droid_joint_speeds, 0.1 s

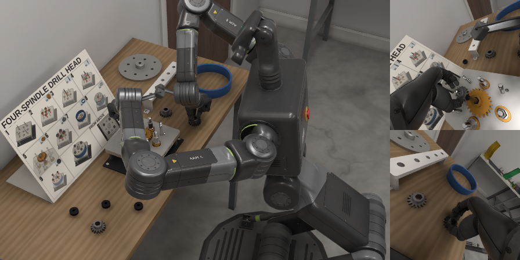R joints 129 11 -119 125 -64 92 17, 312 -119 25, 0 0 -100, -14 -99 0, 18, tips 15 30 124, 24 63 125, 6 64 125, -10 42 57, -21 41 51. L joints 117 41 -98 110 93 -52 18, 490 55 113, 1 -2 -100, -59 81 -2, 32, tips 15 -24 124, 24 -70 125, 6 -70 126, -10 -40 66, -21 -39 60. Torso joints 183. Camera -45 1357 1391, 17 -71 -68, -97 -23 0

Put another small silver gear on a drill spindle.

[-0.04, -0.01, -0.03, -0.02, -0.03, -0.02, 0.00, 0.96, 0.000, 0.000, 0.000, 0.000, 0.000, 0.000, 0.001, -0.012, -0.009, -0.009, 0.005, -0.002, 0.000, 0.000, 0.000, 0.26, 0.02, 0.03, -0.10, 0.36, -0.15, -0.16, 0.67, 0.000, 0.000, 0.000, 0.000, 0.000, 0.000, 0.000, 0.000, 0.000, 0.000, 0.000, 0.000, 0.000, 0.000, 0.000, 0.011]
